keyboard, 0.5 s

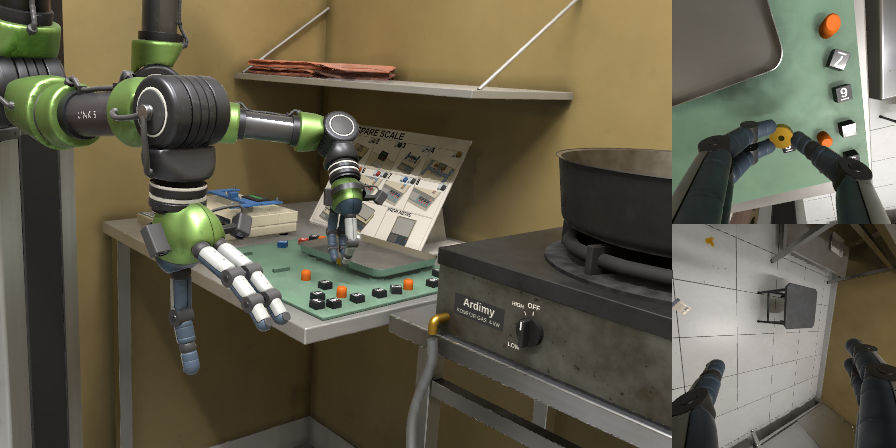R -98 276 690, 44 81 -38, 62 -58 -53, 126, tips 0 -75 146, 12 74 147, -12 74 147. L 31 357 1333, 1 100 0, 30 -1 -95, 15, tips 0 16 145, 12 -17 146, -12 -16 146. Base. Camera 423, 1 21 98, 100 -5 0

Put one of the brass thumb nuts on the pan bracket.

R> a1 L> a74 r27 w122 q35 x15 thumb 0 -2 -1
